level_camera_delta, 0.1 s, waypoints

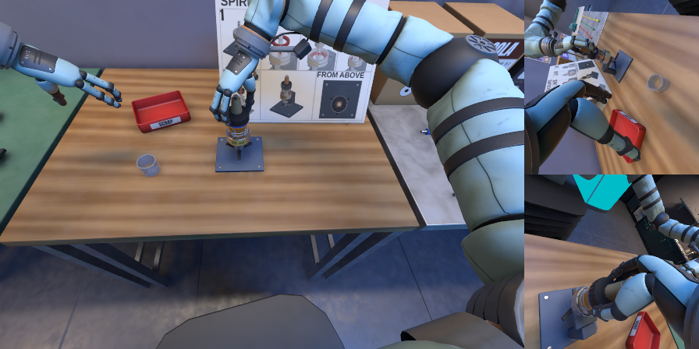R -40 307 365, 0 100 1, -73 0 -68, 44, tips 12 10 104, 17 67 105, 3 67 105. L -327 290 368, -6 94 33, -100 -4 -9, 81, tips 13 10 103, 18 -89 104, 3 -90 105. Base. Camera 454, 3 82 57, 100 -4 0

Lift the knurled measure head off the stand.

R499500499500447499486t503532492i500479495m501486497 L500500500501500500500i500500500m500500500 B500500500
